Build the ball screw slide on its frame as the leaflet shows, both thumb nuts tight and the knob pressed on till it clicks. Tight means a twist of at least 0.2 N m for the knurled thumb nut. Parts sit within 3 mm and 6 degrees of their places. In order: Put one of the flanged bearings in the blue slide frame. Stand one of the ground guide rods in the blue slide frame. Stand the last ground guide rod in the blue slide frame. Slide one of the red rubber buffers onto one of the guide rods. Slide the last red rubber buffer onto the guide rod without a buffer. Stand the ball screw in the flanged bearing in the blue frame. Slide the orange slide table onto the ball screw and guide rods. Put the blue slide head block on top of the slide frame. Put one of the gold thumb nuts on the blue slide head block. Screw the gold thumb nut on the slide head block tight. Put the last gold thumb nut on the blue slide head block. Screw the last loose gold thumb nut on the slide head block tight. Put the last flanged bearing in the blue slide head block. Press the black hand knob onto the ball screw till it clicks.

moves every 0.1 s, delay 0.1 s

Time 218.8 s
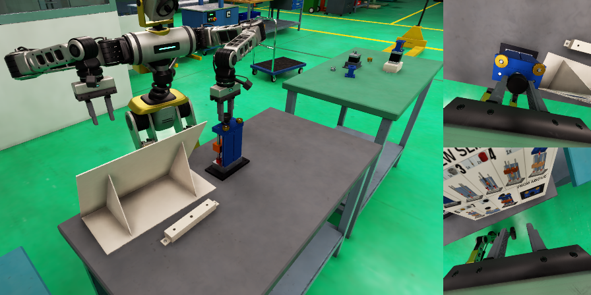C533 R409604448508599489419500441040e340569480 L504620485501600500433500426040e533558551

hold
L499496500
hold
hold
hold
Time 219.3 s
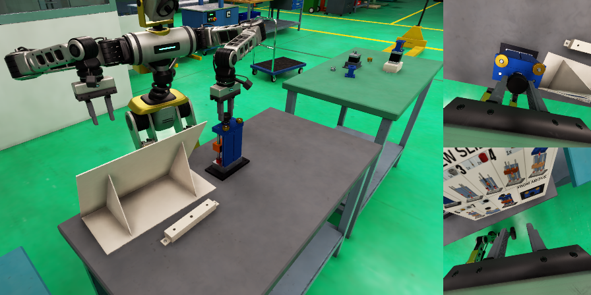C533 R409603448508599489419500441040e340569480 L504620485501600499433500426039e533558551

L500498500500500501531
hold
hold
hold
L500499501
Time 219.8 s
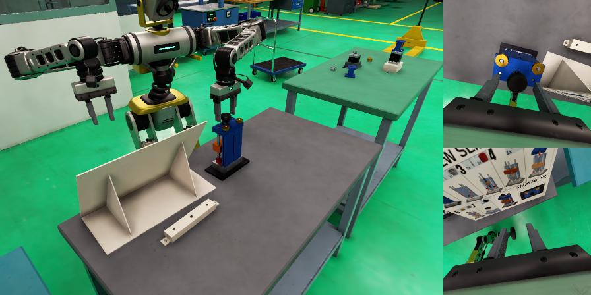C533 R409603448508599489419500441040e340569480 L504619485500600499433500426070e533558551

L499491501
L498481501
L491477507
L483478515
L473483524
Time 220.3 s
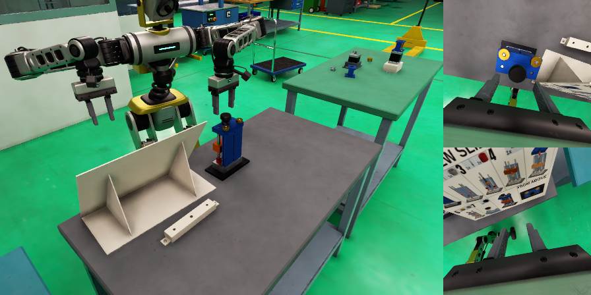C533 R409603448508599489419500441040e340569480 L500611489500600499433500426070e533553553

L466488530
L463491533e499485507
L465492533
L472494527
L480496519
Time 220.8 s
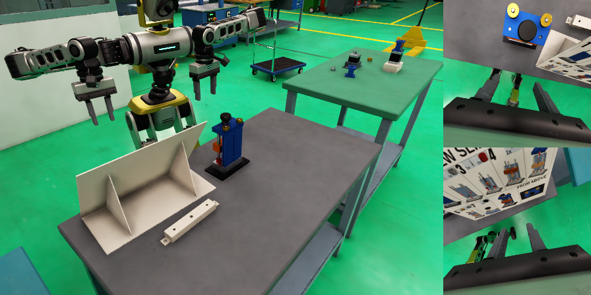C533 R408603448508599489419500441040e340569480 L483605505501600499433500426070e533546556

L489497510
hold
hold
hold
L500501500
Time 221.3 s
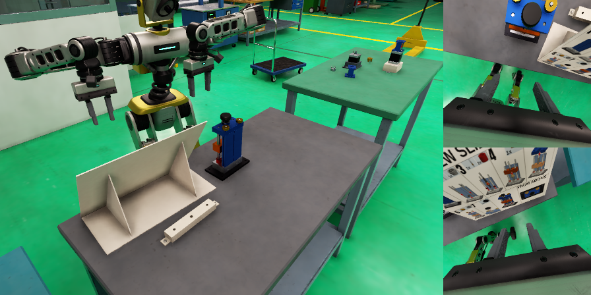C533 R409603448508599489419500441040e340569480 L480605507500600499433500426070e532545557

hold
hold
hold
hold
hold
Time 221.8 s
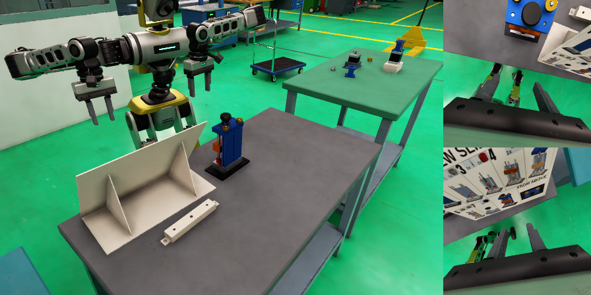C533 R409603448508599489419500441040e340569480 L480605507500600499433500426070e533546557

hold
hold
hold
hold
hold
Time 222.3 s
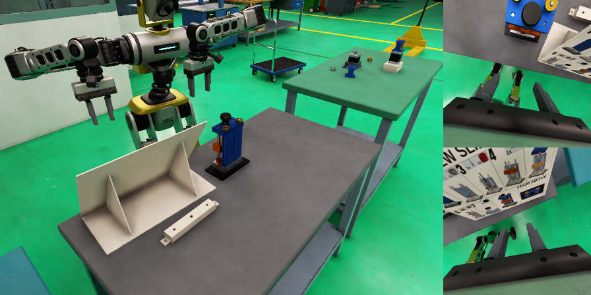C533 R409603448508599489419500441040e340569480 L480605507500600499433500426070e533546557

done
